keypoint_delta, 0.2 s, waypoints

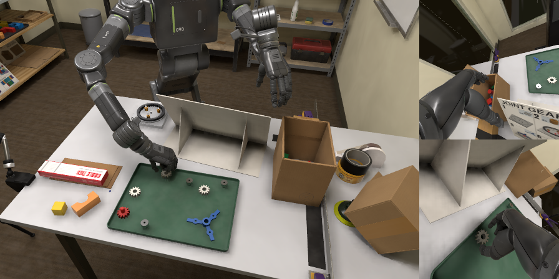R -149 828 742, 0 100 1, 99 0 12, 30, tips 15 16 124, 15 78 125, 6 44 74, -10 40 66, -22 39 60. L 194 520 791, 0 100 0, -36 0 93, 96, tips 15 12 123, 21 -106 124, 4 -106 125, -13 -107 122, -28 -104 102. Base. Camera 871, 1 67 74, 100 -2 0

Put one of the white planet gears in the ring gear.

R501517501505499499496499498t500500500i500499500m499500500r500500499l500500499 L500500500 B500500500
